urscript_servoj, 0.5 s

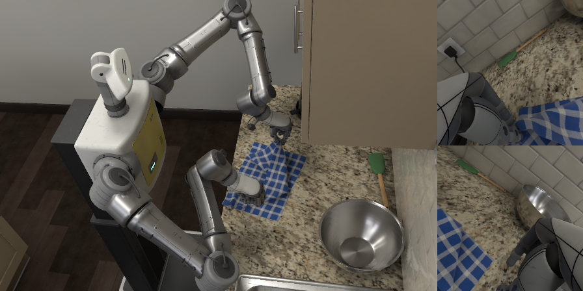R joints 55 34 -78 143 23 -116 106, 455 -42 115, 3 0 -100, 100 -6 3, 17, tips 15 27 134, 16 74 135, 7 47 81, -11 43 71. L joints 95 70 -108 127 -133 61 -79, 526 242 111, 0 0 -100, -99 -13 0, 0, tips 17 -40 136, 18 -56 136, 7 -48 68, -11 -46 61. Torso joints 822. Camera 660 -923 1409, -21 64 -74, 98 18 -13
servoj([0.9607, 0.5925, -1.3631, 2.4935, 0.4026, -2.0236, 1.8540]) # right
rq_move(213) # right
set_thumb([0.015, 0.027, 0.134]) # right
set_index([0.016, 0.074, 0.135]) # right
set_middle([0.007, 0.047, 0.081]) # right
set_ring([-0.011, 0.043, 0.071]) # right
servoj([1.6531, 1.2173, -1.8785, 2.2122, -2.3293, 1.0683, -1.3717]) # left
rq_move(255) # left
set_thumb([0.017, -0.040, 0.136]) # left
set_index([0.018, -0.056, 0.136]) # left
set_middle([0.007, -0.048, 0.068]) # left
set_ring([-0.011, -0.046, 0.061]) # left
set_torso([0.822])

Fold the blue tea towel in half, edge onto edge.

servoj([1.2353, 0.3722, -1.7827, 2.4988, 0.5236, -2.0256, 2.4072]) # right
rq_move(214) # right
set_thumb([0.015, 0.028, 0.134]) # right
set_middle([0.007, 0.048, 0.080]) # right
set_ring([-0.011, 0.044, 0.072]) # right
servoj([1.6537, 1.3207, -1.9264, 2.1444, -2.3171, 0.9415, -1.4974]) # left
rq_move(254) # left
set_thumb([0.019, -0.055, 0.132]) # left
set_index([0.020, -0.043, 0.132]) # left
set_middle([0.007, -0.048, 0.069]) # left
set_ring([-0.011, -0.047, 0.060]) # left
